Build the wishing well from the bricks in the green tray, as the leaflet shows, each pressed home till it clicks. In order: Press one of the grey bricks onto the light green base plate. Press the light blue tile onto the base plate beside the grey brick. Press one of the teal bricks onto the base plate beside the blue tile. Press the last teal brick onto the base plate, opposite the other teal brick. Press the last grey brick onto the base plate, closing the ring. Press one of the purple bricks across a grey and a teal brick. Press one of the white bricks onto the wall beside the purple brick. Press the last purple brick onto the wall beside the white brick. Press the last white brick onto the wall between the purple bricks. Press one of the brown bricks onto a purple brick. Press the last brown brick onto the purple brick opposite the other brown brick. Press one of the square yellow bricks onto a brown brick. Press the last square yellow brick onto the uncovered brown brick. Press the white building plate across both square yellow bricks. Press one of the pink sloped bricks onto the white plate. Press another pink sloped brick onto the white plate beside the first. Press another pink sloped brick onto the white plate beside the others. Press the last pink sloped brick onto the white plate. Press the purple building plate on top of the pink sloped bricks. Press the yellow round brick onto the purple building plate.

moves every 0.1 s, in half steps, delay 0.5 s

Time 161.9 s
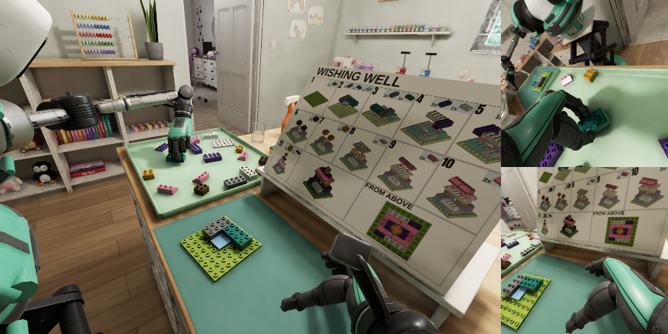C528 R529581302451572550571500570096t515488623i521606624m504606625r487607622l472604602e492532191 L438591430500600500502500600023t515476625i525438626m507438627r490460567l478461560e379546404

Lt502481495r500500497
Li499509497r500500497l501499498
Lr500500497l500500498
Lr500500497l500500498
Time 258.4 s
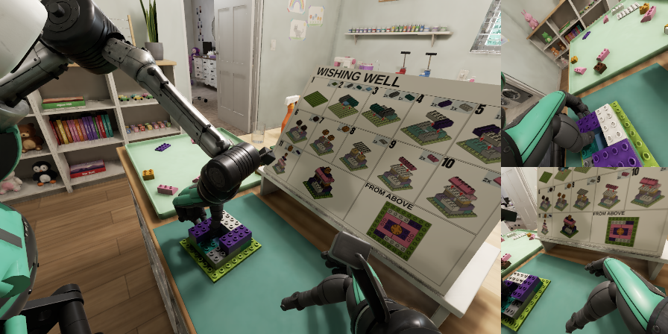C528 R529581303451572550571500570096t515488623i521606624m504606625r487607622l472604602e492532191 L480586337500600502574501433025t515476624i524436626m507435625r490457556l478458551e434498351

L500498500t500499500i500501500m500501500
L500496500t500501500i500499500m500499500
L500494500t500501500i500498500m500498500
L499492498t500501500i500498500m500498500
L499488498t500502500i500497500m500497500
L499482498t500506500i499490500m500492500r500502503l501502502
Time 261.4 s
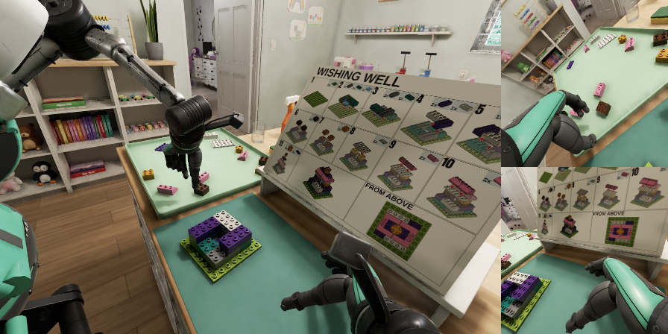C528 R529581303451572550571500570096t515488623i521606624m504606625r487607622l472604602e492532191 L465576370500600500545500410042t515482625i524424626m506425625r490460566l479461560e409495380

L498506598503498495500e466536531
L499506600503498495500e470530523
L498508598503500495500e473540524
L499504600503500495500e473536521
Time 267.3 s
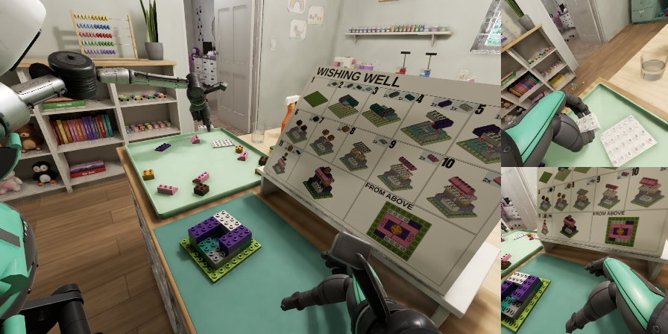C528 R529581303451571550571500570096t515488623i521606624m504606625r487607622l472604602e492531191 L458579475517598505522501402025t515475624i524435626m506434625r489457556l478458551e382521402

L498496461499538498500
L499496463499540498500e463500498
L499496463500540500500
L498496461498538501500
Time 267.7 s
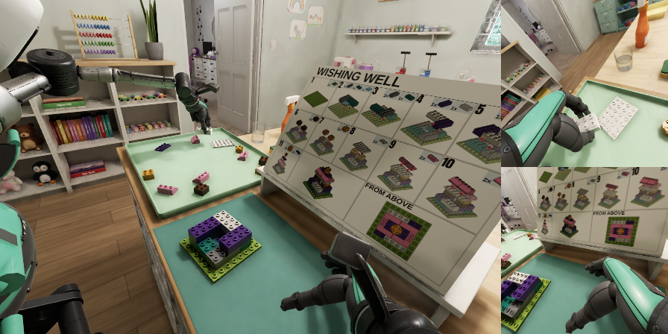C528 R529582303451572549571500570096t515488623i521606624m504606625r487607622l472604602e492531191 L457578467517599499493500400025t515475624i524435626m506434625r489457556l478458551e371520402

L498494461497538500500
L498496461499538498500
L498496461500538500500
L498496461500538500500
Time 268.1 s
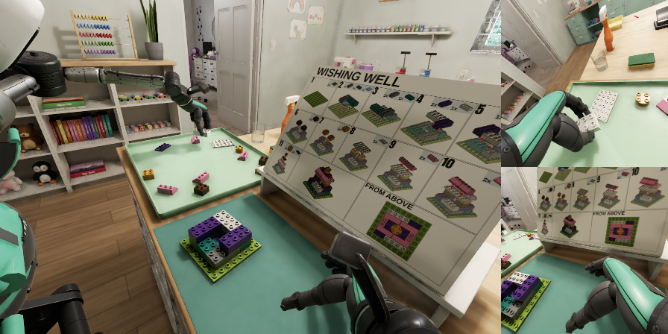C528 R529582303451572549571500570096t515488623i521606624m504606625r487607622l472604602e492532191 L457577458516599495465501406025t515475624i524435626m506434625r489457556l478458551e362521401

L499496466498534501500
L499496476499526498500
L500496484499516498500
hold
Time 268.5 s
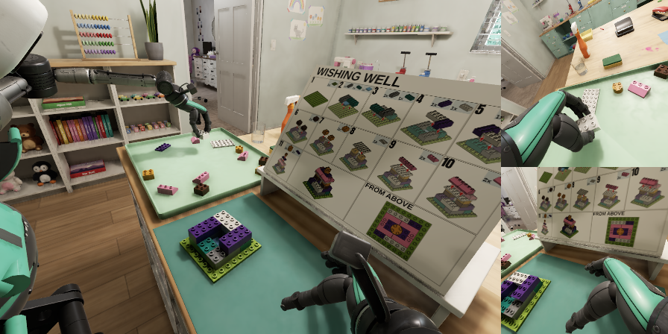C528 R529581303451572550571500570096t515488623i521606624m504606625r487607622l472604602e492532191 L457576450514599490440500420025t515475624i524435626m506434625r489457556l478458551e357523401

hold
hold
L501500492500506500500
L504500482500514500500
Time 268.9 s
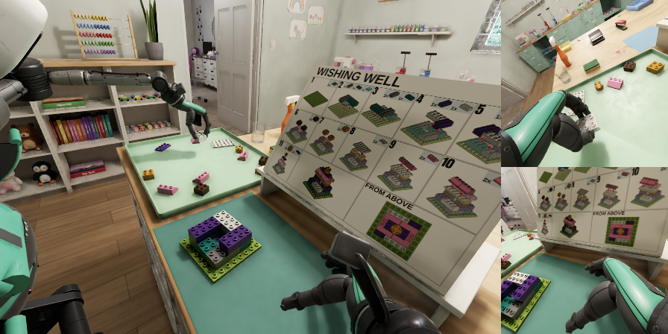C528 R529581303451572550571500570096t515488623i521606624m504606625r487607622l472604602e492532191 L456576444511599487425500434025t515475624i524435626m506434625r489457556l478458551e354525400

L507500469500524500500
L508498458500532500500e500498500
L508498455500536500500
L510496454500538500500
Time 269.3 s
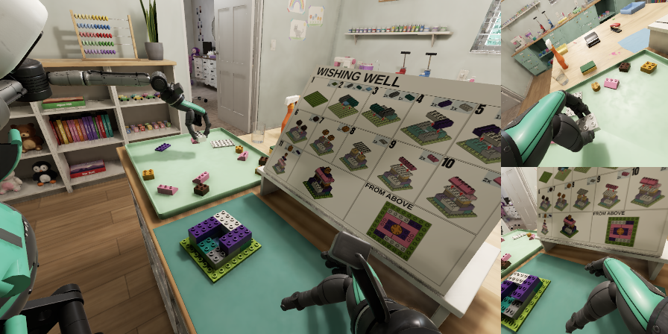C528 R529581303451572549571500570096t515488623i521606624m504606625r487607622l472604602e492532191 L456575443511598487423500436025t515475624i524435626m506434625r489457556l478458551e354525400

L509500453498538501500
L509500453498538501500
L508500455500538500500
L510498454500536500500
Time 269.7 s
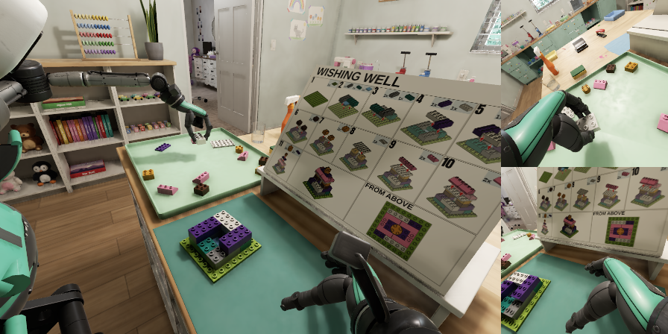C528 R529581303451572549571500570096t515488623i521606624m504606625r487607622l472604602e492531191 L458575435508599485412500453025t515475624i524435626m506434625r489457556l478458551e354525400

L509498453498536501500
L509498453497538500500e518496504
L510498454499538498500
L510496454500536500500
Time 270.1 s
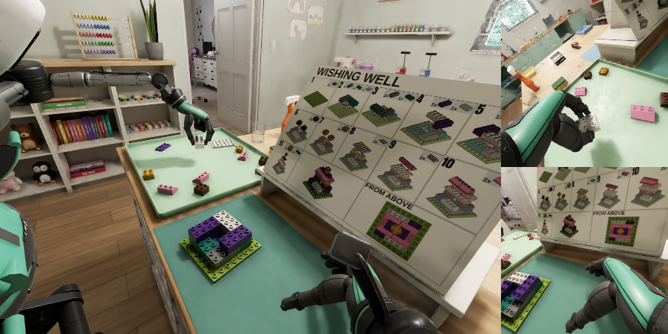C528 R529582303451572549571501570096t515488623i521606624m504606625r487607622l472604602e492531191 L459575427504599483403500476025t515475624i524435626m506434625r489457556l478458551e355526401

L509498453498536501500
L509498453498538501500
L510500454500538500500
L511500453500536500500
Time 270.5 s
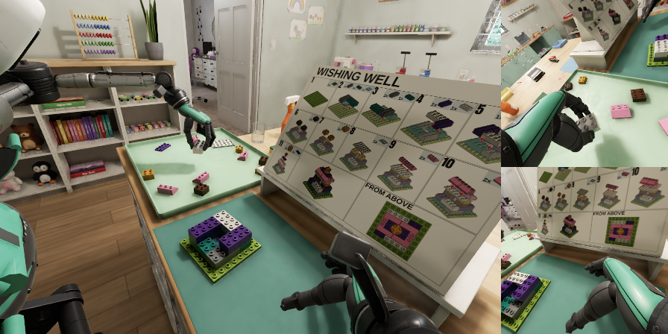C528 R529581303451572549571500570096t515488623i521606624m504606625r487607622l472604602e492531191 L462575415499598483400500507025t515475624i524435626m506434625r489457556l478458551e359526402

L509498453500536500500
L509498453500538500500e532494503
L509500453498538501500e537494502
L510500454498536501500e538498500
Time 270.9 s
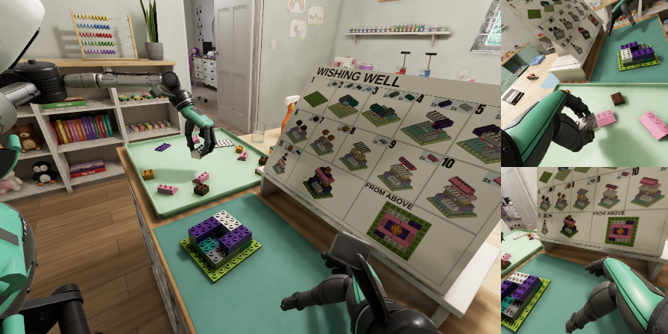C528 R529581303451572549571500570096t515488623i521606624m504606625r487607622l472604602e492531191 L463575405493598484406499535025t515475624i524435626m506434625r489457556l478458551e365527403

L510496451500536500500
L509500450500538500500
L511502449498538501500
L512500447498536501500
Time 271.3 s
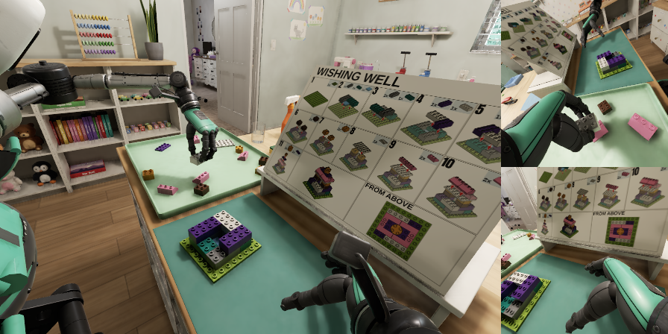C528 R528582303451572549571501570096t515488623i521606624m504606625r487607622l472604602e492532191 L465575395489599487419499559025t515475624i524435626m506434625r489457556l478458551e372527403

L514500446500536500500
L514498446500536500500e547494491
L512498447500536500500e548492490
L511500449500538500500e547498489
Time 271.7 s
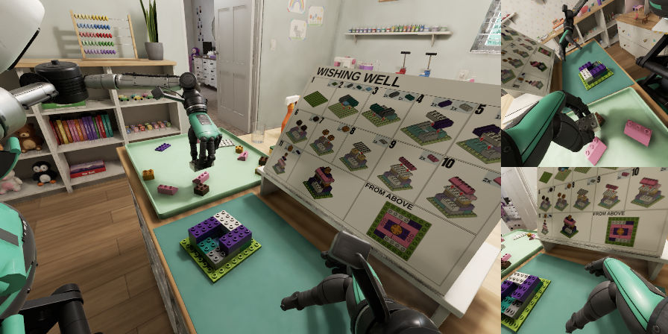C528 R528581303451572550571500570096t515488623i521606624m504606625r487607622l472604602e492531191 L467575385486599490439499579025t515475624i524435626m506434625r489457556l478458551e381527403

L512500447499538498500e550502486
L512500447500536500500e550500483
L511500446500536500500e552500479
L511500446500538500500e551500478
